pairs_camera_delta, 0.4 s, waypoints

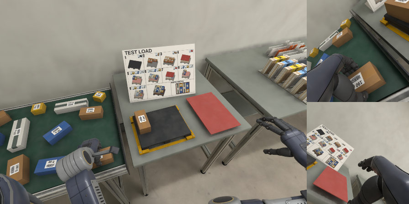R 405 126 528, -22 0 98, -22 -97 -5, 96, tips 15 -12 123, 21 106 124, 4 106 125, -13 107 122, -28 104 102. L -230 230 613, 0 69 72, 32 68 -66, 49, tips 16 -14 124, 21 -77 125, 4 -78 125, -12 -78 121, -28 -76 109. Base. Camera 642, 0 -69 -73

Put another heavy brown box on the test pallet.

R: position x=+0 y=+0 z=+0 thumb thumb_x=+0 thumb_y=+0 thumb_z=+0 index index_x=+0 index_y=+0 index_z=+0 middle middle_x=+0 middle_y=+0 middle_z=+0 ring ring_x=+0 ring_y=+0 ring_z=+0 | L: position x=+0 y=-10 z=-11 grip=-15 thumb thumb_x=-1 thumb_y=-12 thumb_z=-2 index index_x=+0 index_y=+8 index_z=-1 middle middle_x=+0 middle_y=+3 middle_z=+0 ring ring_x=+0 ring_y=+1 ring_z=+0 little little_x=+0 little_y=+0 little_z=+0 | base forward=+0 left=+0 turn_left=+0.0
